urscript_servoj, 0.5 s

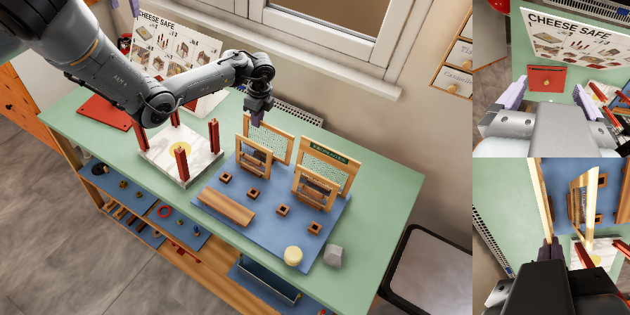R joints 20 -2 11 62 34 -80 47, 515 -337 169, 0 0 -100, -100 2 0, 7. L joints 30 -2 11 74 -29 -106 19, 587 259 341, 0 0 -100, 0 -100 0, 94. Torso joints 786. Base. Camera -177 -714 978, 52 34 -79, 55 -84 0
servoj([0.3554, -0.0325, 0.2007, 1.0847, 0.5969, -1.3952, 0.8201]) # right
rq_move(236) # right
servoj([0.5286, -0.0403, 0.1893, 1.2962, -0.4987, -1.8436, 0.3387]) # left
rq_move(0) # left
set_torso([0.786])
set_base([0.000, 0.000, 0.0000])

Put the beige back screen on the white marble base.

servoj([0.3300, -0.0081, 0.1240, 1.1859, 0.6537, -1.4926, 0.8195]) # right
rq_move(255) # right
set_base([0.000, 0.000, 0.0001])
